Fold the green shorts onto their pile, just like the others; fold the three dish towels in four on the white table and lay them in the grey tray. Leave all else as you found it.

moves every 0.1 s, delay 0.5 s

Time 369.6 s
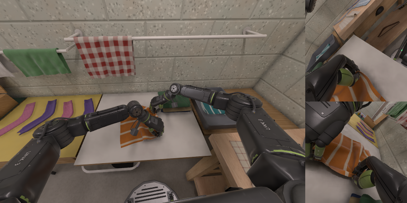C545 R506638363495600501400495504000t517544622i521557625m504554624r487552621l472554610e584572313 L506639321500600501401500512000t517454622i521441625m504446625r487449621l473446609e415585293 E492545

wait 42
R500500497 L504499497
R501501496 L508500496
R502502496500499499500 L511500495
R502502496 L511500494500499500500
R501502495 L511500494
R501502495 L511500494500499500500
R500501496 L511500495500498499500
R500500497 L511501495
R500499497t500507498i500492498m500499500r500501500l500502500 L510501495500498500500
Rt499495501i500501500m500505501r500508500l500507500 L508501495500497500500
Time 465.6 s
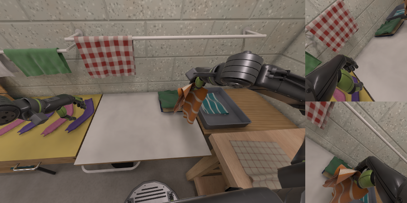C545 R544571343499597525497475597000t517543622i521558626m504558625r488552622l472554609e618551290 L415594326507598520467521408046t514483624i521423625m504423626r487422622l472420609e366557228 E492545

R464504512499500500500
R466503512
R468505513499500500500
R470506514
R472507514499500501500
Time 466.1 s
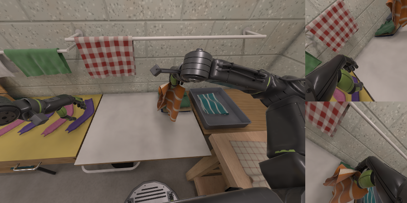C545 R522573349500598522499478598000t517543622i521558626m504558625r488552622l472554609e597551309 L415595326507598520467521408046t514483624i521423625m504423626r487422622l472420609e367557228 E492545

R474507514
R475507514
R477507513500500500500e475501505
R479507512499500500500e478499503
R483506511 Le500502501
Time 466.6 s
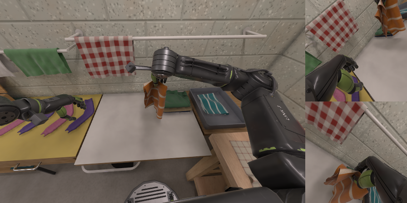C545 R504576357501598520500481598000t517543622i521558626m504558625r488552622l472554609e579550318 L415594326507598520467521408046t514483624i521423625m504423626r487422622l472420609e367557228 E492545

R490504506
hold
hold
hold
hold
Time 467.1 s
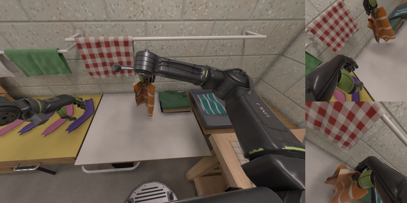C545 R490580364500598518500482598000t517543622i521558626m504558625r488552622l472554609e565551321 L415594326507598520467521408046t514483624i521423625m504423626r487422622l472420609e367557227 E492545

hold
R502498499
hold
R502498498
hold
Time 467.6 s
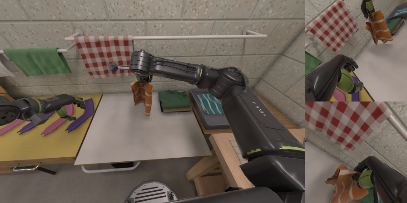C545 R487582366500598517500483598000t517543622i521558626m504558625r488552622l472554609e563551321 L415594326507598520467521408046t514483624i521423625m504423626r487422622l472420609e367557228 E492545

hold
hold
hold
hold
hold
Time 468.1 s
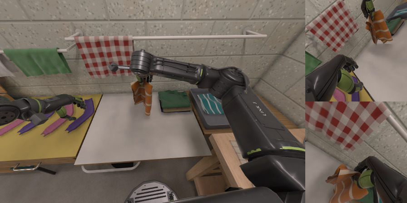C545 R488582366500598518500482598000t517543622i521558626m504558625r488552622l472554609e563551321 L415594326507598520467521408046t514483624i521423625m504423626r487422622l472420609e367557228 E492545

hold
hold
hold
hold
hold
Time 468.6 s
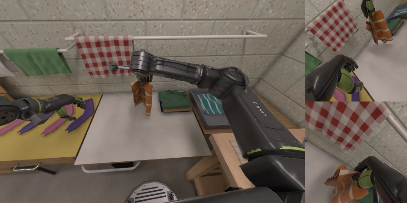C545 R488581366500598518500482598000t517543622i521558626m504558625r488552622l472554609e563551321 L415594326507598520467521408046t514483624i521423625m504423626r487422622l472420609e367557228 E492545

hold
R502499500504500500500
R502500501508500500500
R502501501511500500500
R502501502513500500500
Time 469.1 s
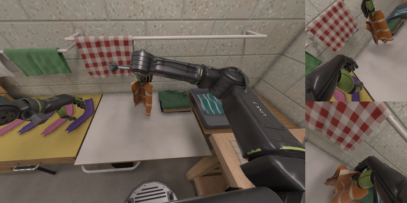C545 R488581366500598518500482598000t517543622i521558626m504558625r488552622l472554609e563551321 L415594326507598520467521408046t514483624i521423625m504423626r487422622l472420609e367557228 E492545

R502501502515500501500
R503502503515500501500
R503502503515500500500
R502502503516500500500
R502502502516500500500
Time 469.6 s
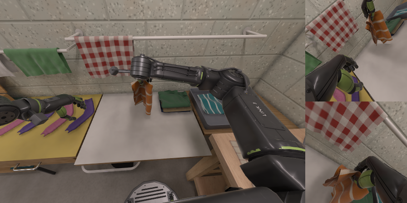C545 R488582367500596527500473596000t517543622i521558626m504558625r488552622l472554609e564551321 L415594326507598520467521408046t514483624i521423625m504423626r487422622l472420609e367557228 E492545

R502502502515500500500
R502502502514500500500
R502502502514499500500
R502502502512499500500
R502502502510500501500e499504500
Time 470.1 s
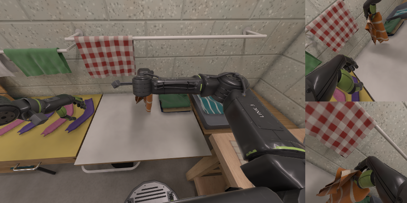C545 R488583370500586550500450586000t517543622i521558626m504558626r488552622l472554609e566555321 L415594326507598520467521408046t514483624i521423625m504423626r487422622l472420609e367557228 E492545

R501500501506500501500
R501499500503500500500
hold
hold
hold
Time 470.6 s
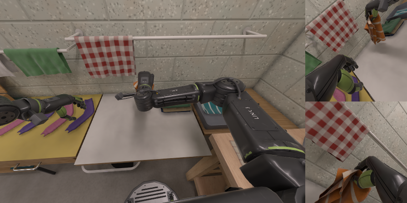C545 R489584373500569573499427569000t517543622i521558626m504558626r488552622l472554609e566559321 L415594326507598520467521408046t514483624i521423625m504423626r487422622l472420609e367557228 E492545

hold
hold
R502499499
hold
hold
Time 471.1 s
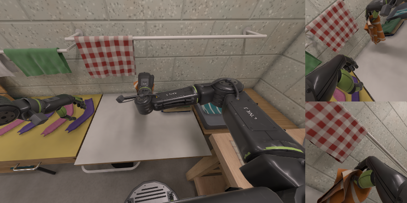C545 R489584373500564577499423564000t517543622i521558626m504558626r488552622l472554609e565560321 L415594326507598520467521408046t514483624i521423625m504423626r487422622l472420609e367557228 E492545

hold
hold
hold
hold
R501498498499500500500
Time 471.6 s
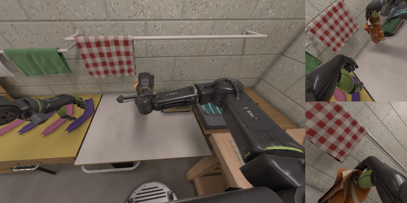C545 R489584373500564577499423564000t517543622i521558626m504558626r488552622l472554609e566560321 L415594326507598520467521408046t514483624i521423625m504423626r487422622l472420609e367557228 E492545

R501497493492501500500
R501495486485501500500
R500494477480501501500e500489501
R498494469477500500500 Le499499501
R497494464477499499500
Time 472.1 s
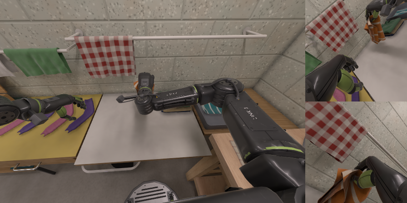C545 R489584373500564576499424564000t517543622i521558626m504558626r488552622l472554609e566560321 L415594326507598520467521408046t514483624i521423625m504423626r487422622l472420609e367557228 E492545

R497495463477500500500
R497498462477501500500
R496497462478500500500e487493502
R496498461481500500500e490483500
R497499461483500500500e493477500
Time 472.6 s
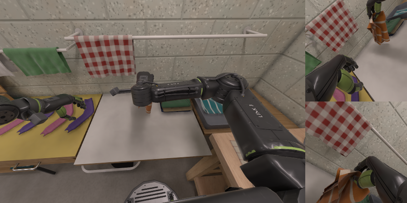C545 R488583361500585552500448585000t517543622i521558626m504558626r488552622l472554609e565556321 L415594326507598520467521408046t514483624i521423625m504423626r487422622l472420609e367557228 E492545

R499502458486500499500e495473499
R501501456489500500500e495469497
R502504457492500500500e494471496
R502508464494500500500e493473495
R501521495e498488497
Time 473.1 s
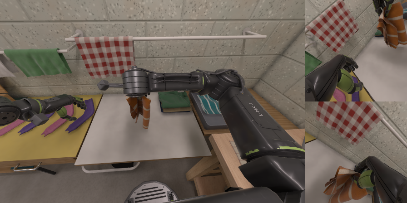C545 R486583340500599516500484599000t517543622i521558626m504558625r488552622l472554609e561552321 L415595326507598520467521408046t514483624i521423625m504423626r487422622l472420609e367556228 E492545

R501533529e506510501
R502542548e510525504
R502545552e507530504
R502545549e503533503
R501545544503500500500
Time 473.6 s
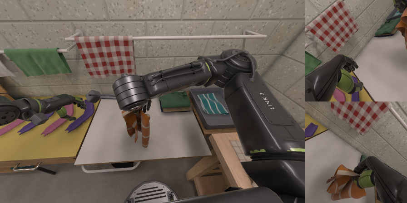C545 R485586320500600501500499600000t517543622i521558626m504558625r488552622l472554609e558537320 L415594326507598520467521408046t514483624i521423625m504423626r487422622l472420609e367556228 E492545

R501543540504500501500
R501541538504500501500
R501538536
R501534533503500500500
R501528528504500500500e490515499
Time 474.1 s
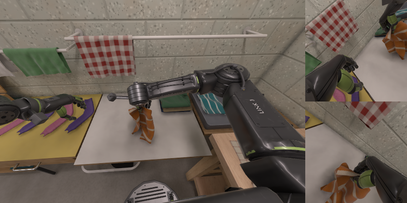C545 R485609343501600499500501600000t517543622i521558626m504558625r488552622l472554609e561547321 L415594326507598520467521408046t514483624i521423625m504423626r487422622l472420609e367556228 E492545

R501523523504500501500
R501515518503500501500
R502509512
R501503507
hold
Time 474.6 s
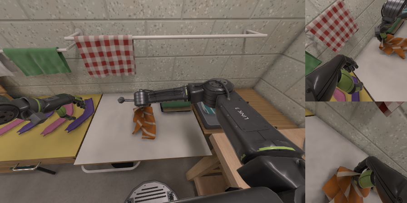C545 R485629363501600504500496600000t517543622i521558626m504558625r488552622l472554609e559561321 L415594326507598520467521408046t514483624i521423625m504423626r487422622l472420609e367556228 E492545

R501499500
hold
hold
R501500500
R501500501t500513495i500488496m500495498r499501500l500501500
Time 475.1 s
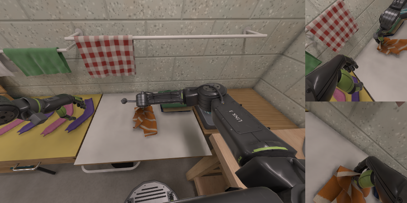C545 R485636370500600506500494600000t517543622i521558626m504558625r488552622l472554609e556565321 L415594326507598520467521408046t514483624i521423625m504423626r487422622l472420609e367556227 E492545

R501500501t499499499i500498498m500502499r499508500l500507500
R501500501t498491501i500503499m500504499r500511500l499509500
Rt498481502i500511500m500511500r501513500l500515500
R501498500500499500500t498485502i500508500m500506500r500507500l500507500
R501495500t499488501i500509500m500508500r500508500l500509500
R502491500l501505500
R503486499t500498500
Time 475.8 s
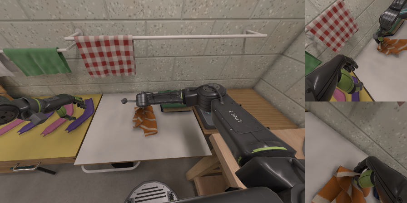C545 R485637371500600507500493600000t517543622i521558626m504558626r487554622l472555609e556566321 L415594326507598520467521408046t514483624i521423625m504423626r487422622l472420609e367556228 E492545

R503481499501499500500i500501500
R503476499
R504475499500499500500e506483501
R503484499
hold
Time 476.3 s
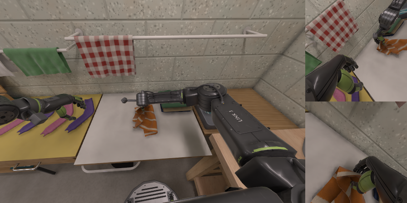C545 R486635371500600507499493600031t515524624i521569625m504569625r488569622l472571610e556565321 L415594326507598520467521408046t514483624i521423625m504423626r487422622l472420609e367556228 E492545

R501499499
hold
hold
R501499499
R504497498r500501500 L506500499499499500500t501499500i500501500m500501500r500501500l500501500
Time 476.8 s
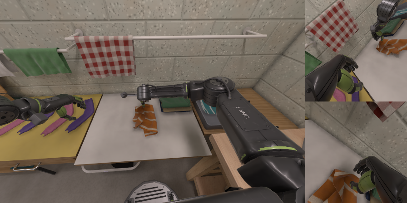C545 R487625372500600508498492600032t515524624i521570625m504570625r488570622l473572609e559559321 L415594326507598520467521408046t514483624i521423625m504423626r487422622l472420609e367556228 E492545

R510493497500498500500 L513503498499497500500
R516490496 L520506498498496501500t501497500r500502500l500502500
R520488495500498501500 L524508497497496501500t500492499i500503499m500502499r500501500
R521487494500497501500t500499500l499501500 L527509497497496501500t500498500i500502500r500502500l500502500
R521487493500496500500 L528509497498495501500t500494499i500504499m500503499
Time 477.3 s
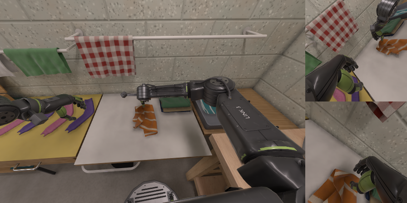C545 R487625371500600507498493600032t515524624i521570625m504571625r488570622l473572609e559559321 L415594326507598520467521408046t514483624i521423625m504423626r487422622l472420609e367556227 E492545

R522488492500497500500 L528509497498494501500t500500501i500499500m500500501r500502500l500502500
R523488491500497500500 L530510497497494501500t500495499i500502500m500501500
R525489491499496500500i500501500m500501500r500501500l500501500e527491492 L531511498497494501500t500501500i500499500r500502500l500502500
R526491490499496500500e526490491 L532512498498494501500t500495499i500503500m500502499
R527492489500497500500t500499500 L534512498498493501500t500501500i500499500m500500501r500502500l500502500
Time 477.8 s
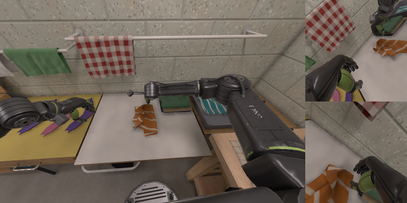C545 R495620369499600507493493600032t515523624i521570625m504571625r488571622l473573609e569556320 L426599325505599515474516405038t515478624i521426625m504425625r487424622l472422609e367560235 E492545

R527495488499497500500 L535513497498493500500t500495499i500502500m500501500r500501500
R527495488499496500500i500501500m500501500l500501500 L535512498498494500500t500502501i500499501m500500501r500501500
R527495487499496500500t500499500 L535512498498494500500t500495500i500503500m500502500e526516538
R528495486499496500500r500501500 L535512498499493500500t500502501i500499500m500501500r500501500l500501500e529515537
R528496486498496500500 L535512498499493501500t500495499i500504499m500503499
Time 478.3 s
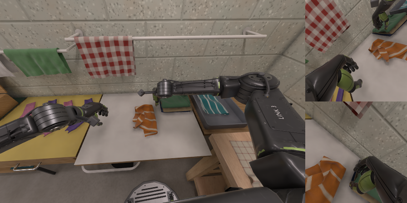C545 R506615365499600507487493599033t515523624i521571625m504571625r488572622l472574609e583552316 L440605324502599512483512402034t515475623i521427625m504427625r487427622l472425609e372567251 E492545

R527497485498496500500t500499500i500501500m500501500l500501500 L534512498499494501500t500504501i500501501m500502500r500501500l500501500
R526497484499497499500 L533512498499494500500r500501500
R525497484499497499500 L531513498499494500500t500502500i500499500r500501500l500501500
R524498485499496500500 L529514498499494500500t500501500i500501500m500501500
R522499485499496500500 L527514499499494500500r500501500
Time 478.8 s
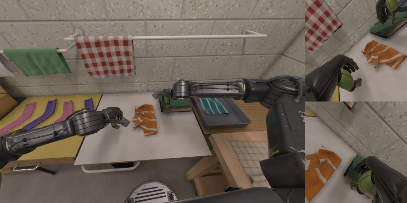C545 R522612358498600506480494598036t515522624i521572625m504572625r488573622l472575609e598550308 L460612323501600508497508400030t515473624i521428625m504428625r487428621l472426609e384577271 E492545

R521499485499496500500e519498478 L526514500499494500500e530511514
R519499486500496500500 L523514501500494500500e528509511
R517498486500497500500 L521514502500495500500e525510508
R515499486500497500500 L518515502500495500500i500501500l500501500e522510505
R514499487500497500500 L516514503500495499500
